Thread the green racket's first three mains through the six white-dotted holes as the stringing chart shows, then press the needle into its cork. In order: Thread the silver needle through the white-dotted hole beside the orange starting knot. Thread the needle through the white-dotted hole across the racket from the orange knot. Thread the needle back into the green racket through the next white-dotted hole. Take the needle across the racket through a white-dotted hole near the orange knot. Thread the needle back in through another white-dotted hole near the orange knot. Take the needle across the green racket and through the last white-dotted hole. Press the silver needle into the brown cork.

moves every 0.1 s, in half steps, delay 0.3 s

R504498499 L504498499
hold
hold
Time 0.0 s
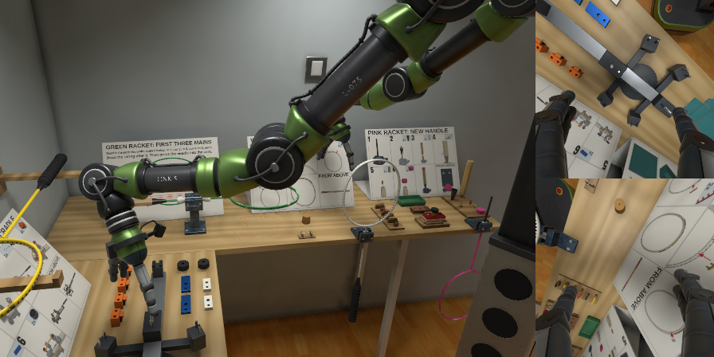C524 R569639604500600501430499572126t500425646i512574647m488574647e604554551 L434640419500600500569500428126t500575645i512426647m488426647e506564423

R503498497
hold
R503498497
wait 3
R501498498501498502500t500501500i500499500m500499500 L503498505501502502500t500499500i500501500m500501500
R489500488502486501500t500509500i500491500m500491500 L508502529503512503500t500491500i500509500m500509500
R471504475507470502500t500512500i500488500m500488500 L512506561507526504500t500488500i500512500m500512500
R447504456512450505500t500511499i500489499m500489499 L520512602512546505500t500489500i500511500m500511500
R432506439514434507500t500510499i500490499m500490499 L529514635515562509500t500489500i500511500m500511500
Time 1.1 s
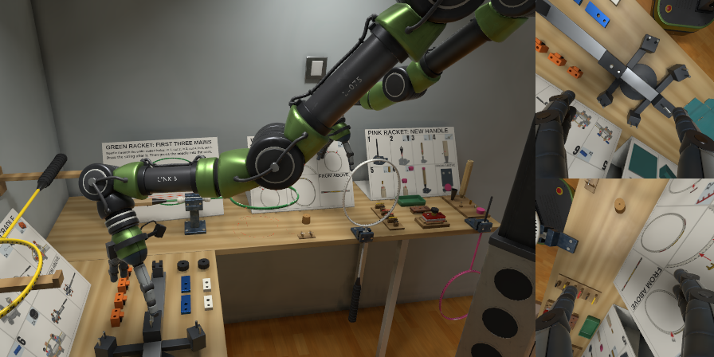C524 R569639604500600501430499572126t500425646i512573647m488573647e604554551 L434640419500600500569500428126t500575645i512426647m488426647e506564423

R428504428516422504500t500511500i500489500m500489500 L541518657517574510500t500489500i500511500m500511500
R430502421517418502500t500512500i500488500m500488500 L550518667517580510500t500489500i500511500m500511500
R434496414516416500500t500512500i500488500m500488500 L559518664517582510500t500489500i500511500m500511500
R439492408516416498500t500512500i500488500m500488500 L566518660517584510500t500489497i500511496m500511496
R446486404515416496500t500512500i500488500m500488500 L579512651515584509500t500489493i500511492m500511492
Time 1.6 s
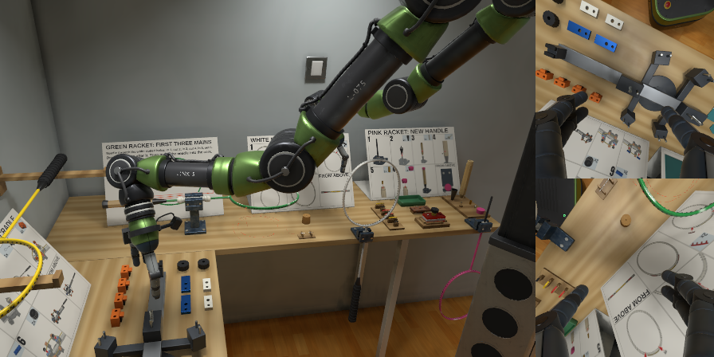C524 R559640597495600507411493546096t500443645i512556646m488556646e602561540 L438642439497600508545508411096t500557646i512444647m488444647e514569429

R456482402517416494500t500512500i500488500m500488500 L590504646513586509500t500488486i500513485m500513485
R467474405518416489500t500512500i500488500m500488500 L604496636513586509500t500488486i500512487m500512487
R477464413519416487500t500512500i500488500m500488500 L612490628511586510500t500489491i500511492m500511492
R490444438520418482500i500492500m500492500 L621486617511586510500t500489496i500510497m500510497
R506424466523420477500t500507498i500494499m500494499 L625486608509586512500t500491499i500512500m500512500
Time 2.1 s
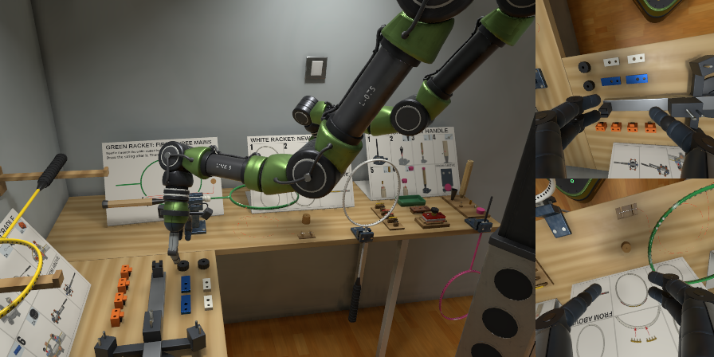C524 R547639580491599514401492490059t500461645i512537647m488537647e604571522 L451645470499598519490519402058t500539639i512463639m488463639e529575436

R525402500525426471500t500503500i500497500m500497500 L628484597507586513500t500487500i500512500m500512500
R545384521530430463500t500506499i500496499m500496499 L628484589505586513500t500497499i500502499m500502499
R565368537532438455500t500515496i500489497m500489497 L628480580506586515500t500491496i500506497m500506497
R578358540534446450500t500502500i500498500m500498500 L631476573506586515500t500497500i500501500m500501500
R585350540533456446500t500508498i500493499m500493499 L632470563505586517500t500493497i500506498m500506498
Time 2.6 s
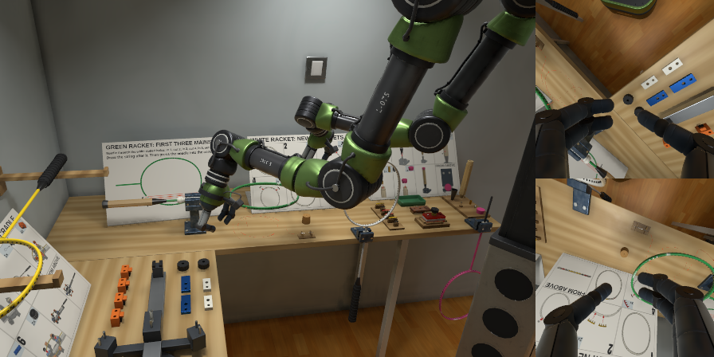C524 R545628569493597523421509439034t500474645i512525646m488525646e612578509 L473643493505597524437521425024t500522630i512481631m488481631e546581435

R586348536533464446500t500493503i500503502m500503502 L630464555505584519500t500500502i500501501m500501501
R589350531531474444500t500494502 L631462544505584519500t500497499i500503500m500503500
R593352523531480444500i500504501m500504501 L631462536506584521500t500492496i500506498m500506498
R599358516529488445500 L631460528504584524500t500499500i500501500m500501500
R603364506527494445500 L632456522505584526500t500503502i500498501m500498501
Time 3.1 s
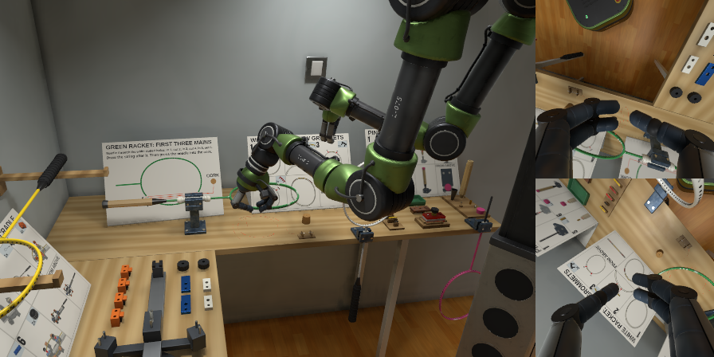C524 R557604576509591541453540421018t500484643i512518645m488518645e621581505 L496639506507597522406514468012t500514627i512486629m488486629e558583427

R606368493525500446500 L631450511505582528500t500505504i500497502m500497502
R603372484523504446500 L627448502507580527500t500503502
R591386478519506454500 L611450496507570525500
R577406478515508463500 L587456492507558521500
R552438484510506477500 L554468494505538513500
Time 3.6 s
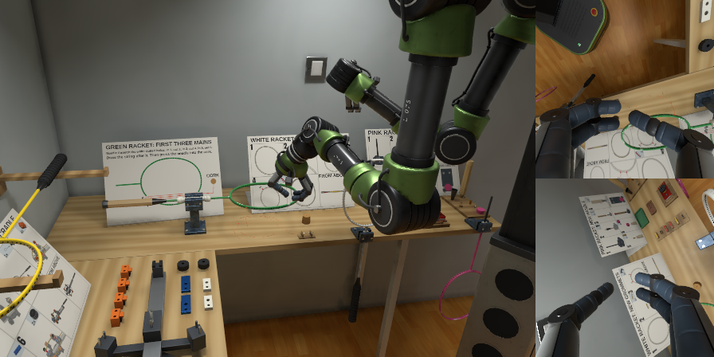C524 R577573580535571561484568429029t500477645i512522646m488522646e626582502 L523631512503598521404497529010t500514629i512487630m488487630e565584414

hold
L512492499
hold
hold
hold
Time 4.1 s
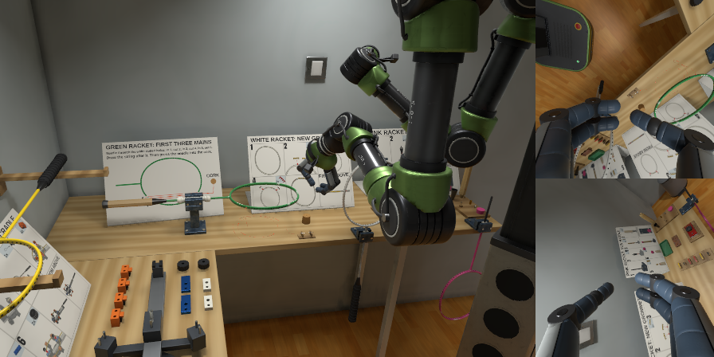C524 R591555577552555565499577436029t500476645i512522646m488522646e630583500 L539623512498597524422483561012t500515629i512486630m488486630e566583404

hold
hold
R503498497
R503498497 L503498497
hold
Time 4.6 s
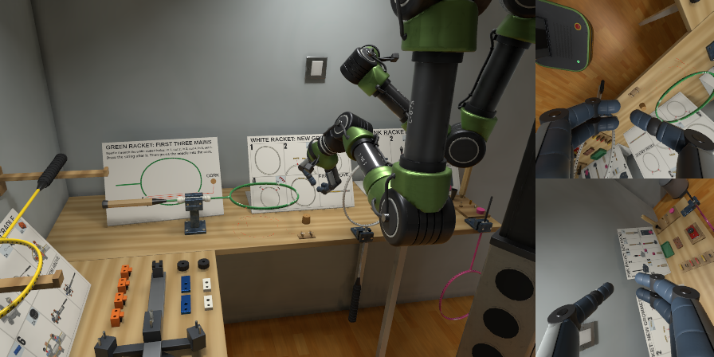C524 R592555577553554566500577436029t500476645i512522646m488522646e631583500 L539623512498597524423483561012t500515629i512486630m488486630e566583403

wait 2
B501501499
R501498498 B506505493
L499500498 B517514481
B529523467
R488500501499500498500 B539531456
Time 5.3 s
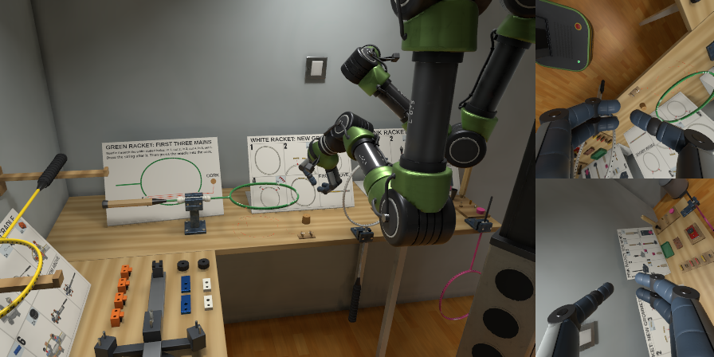C524 R592555577553554565499577436029t500476645i512522646m488522646e631583500 L539623512498597524423483561012t500515629i512486630m488486630e566583403

B545535450
B548537448
B546535450
B539530456
B529522466
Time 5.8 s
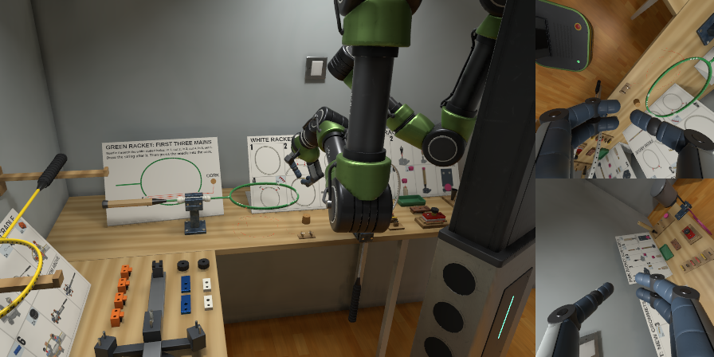C524 R589555582560554559492577437029t500476645i512522646m488522646e618583501 L529623523501597525431483570012t500515629i512486630m488486630e542583413

R517498494 B518513479
hold
hold
hold
hold
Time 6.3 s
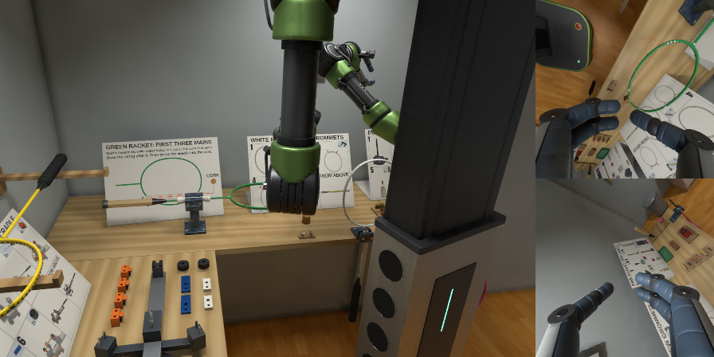C524 R586555590568554549483577438029t500476645i512522646m488522646e604583504 L518623540505597524442484580012t500515629i512486630m488486630e516583428

hold
hold
hold
hold
hold
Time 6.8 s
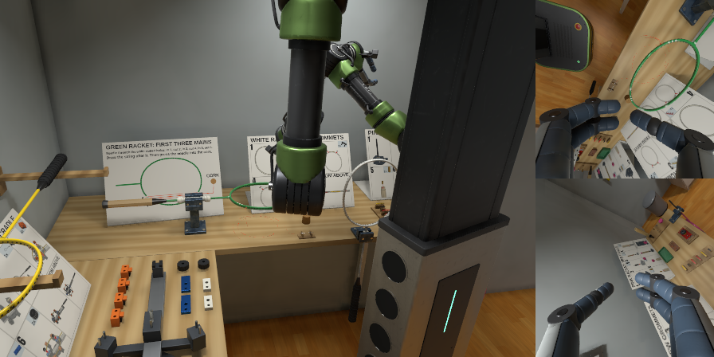C524 R587555589568554549483577439029t500476645i512522646m488522646e604583505 L519623539505597524442483579012t500515629i512486630m488486630e516583428

hold
hold
hold
hold
L502518522507496502500
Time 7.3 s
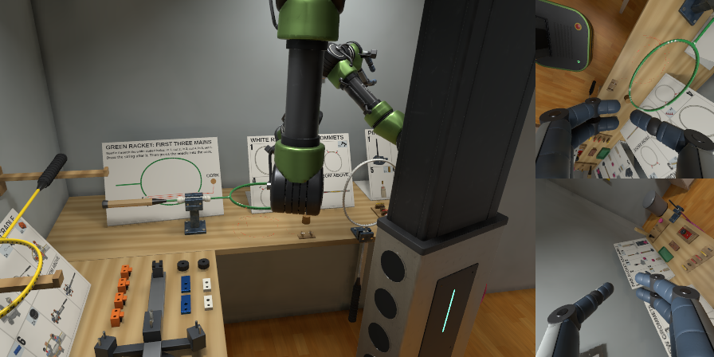C524 R587555589568554549483577439029t500476645i512522646m488522646e604583505 L519623539505597524442483579012t500515629i512486630m488486630e516583428

L508536546518494506500
L524558576529494509500
L544572598540498510500
L570580602543508507500
L589588595542520503500
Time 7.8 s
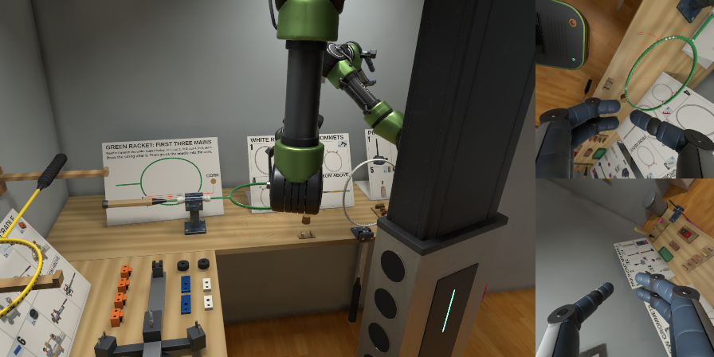C524 R586555589568554549483577439029t500476645i512522646m488522646e604583505 L519626544503596529440479577012t500515629i512486630m488486630e516583429

L603600577535530501500
L606614559527536499500
L596630535516538498500
L582642514503538497500
L570646490493536496500
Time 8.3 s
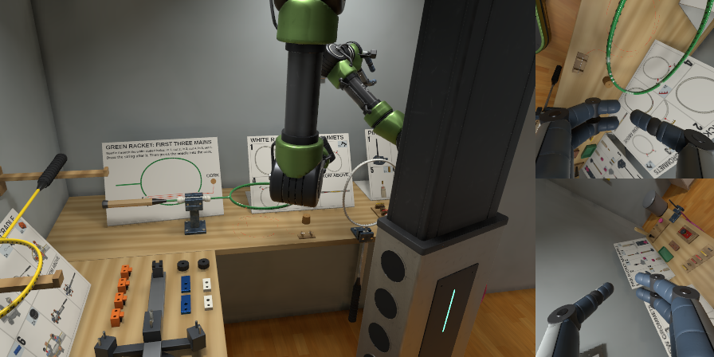C524 R586555589568554549483577439029t500476645i512522646m488522646e604583505 L530641562501586550446458573012t500515629i512486630m488486630e517584440

L561644474484536496500
L552626462480532495500
L539600461480526495500
L525564469
hold
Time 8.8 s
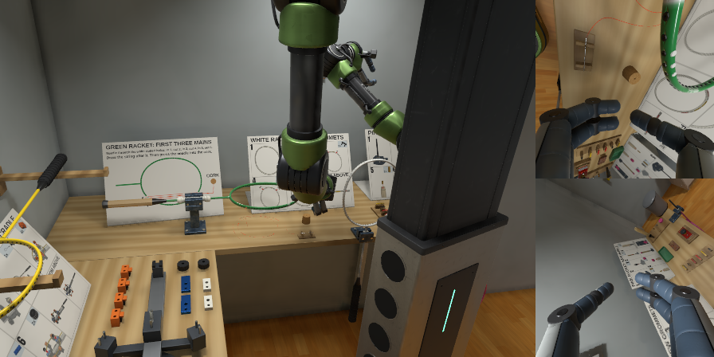C524 R586555589568554549483577439029t500476645i512522646m488522646e604583505 L548670565516585550466457584012t500515629i512486630m488486630e521583452

hold
hold
hold
hold
hold
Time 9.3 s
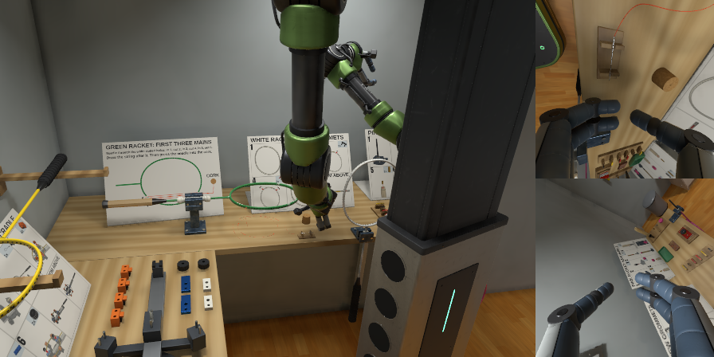C524 R586555589568554549483577439029t500476645i512522646m488522646e604583505 L552681560522588542473464589012t500515629i512486630m488486630e523583458

hold
L500498500
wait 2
L499502498
L499506498
L499510498
L499514498
L499516496500502500500
L499516496
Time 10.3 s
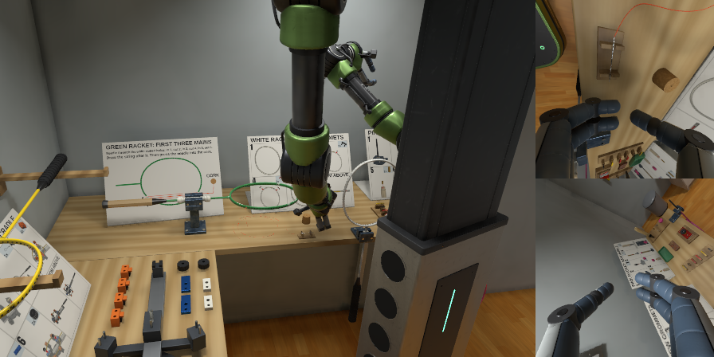C524 R586555589568554549483577439029t500476645i512522646m488522646e604583505 L552681560522588542473464589012t500515629i512486630m488486630e524582459

L498516494
L499514496
L499512496
L499512496
L497514497
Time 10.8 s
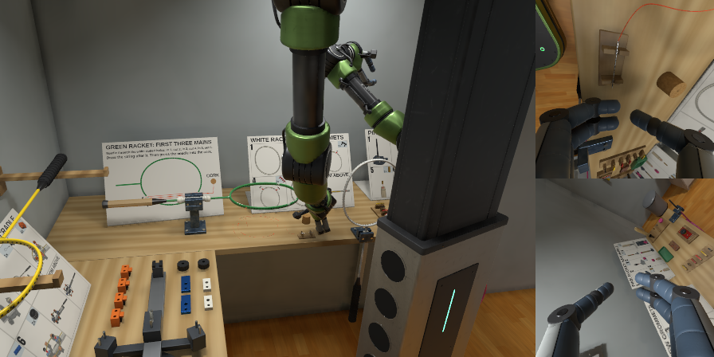C524 R586555589568554549483577439029t500476645i512522646m488522646e604583505 L551684560522588541474465590012t500515629i512486630m488486630e524582462

L497514497
L496512499
L493508498
L493504498
L492500494
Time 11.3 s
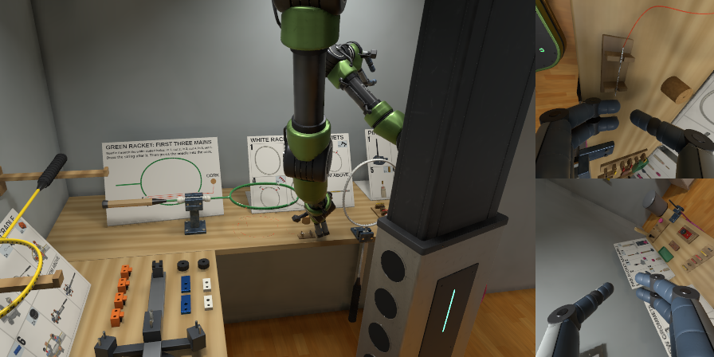C524 R586555589568554549483577439029t500476645i512522646m488522646e604583505 L551687560522588541474465590012t500515629i512486630m488486630e525581465

L492500494
hold
L495498497
L495498497
L493498498
